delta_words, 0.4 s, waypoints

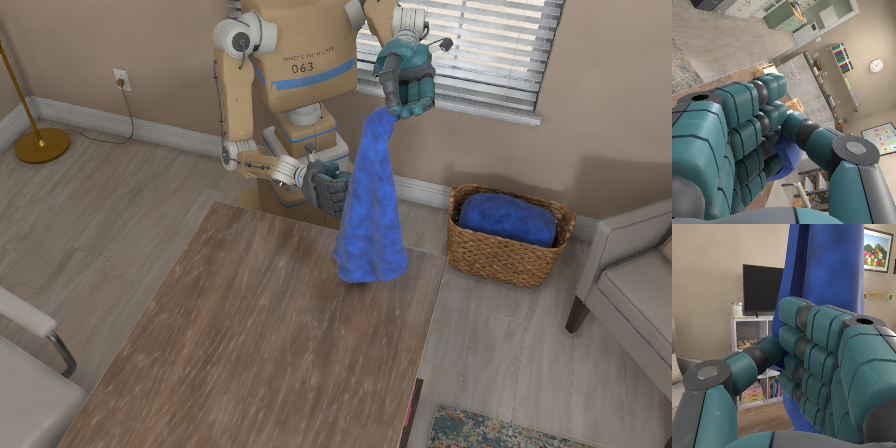R 62 1140 1161, 74 -27 -62, -65 -1 -76, 0, tips 0 -15 180, 43 5 183, 14 5 183, -14 6 183, -43 5 183. L 130 819 1089, -14 18 -97, -52 -85 -8, 0, tips 0 11 180, 43 -8 184, 14 -8 184, -14 -8 184, -43 -8 184. Camera 2145, 0 73 68, 100 0 0

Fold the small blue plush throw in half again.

R right 0 open 1t500525488i500490495m500490496r500490496l500490495 L right 0t500475487i500511496m500510496r500511495l500510496
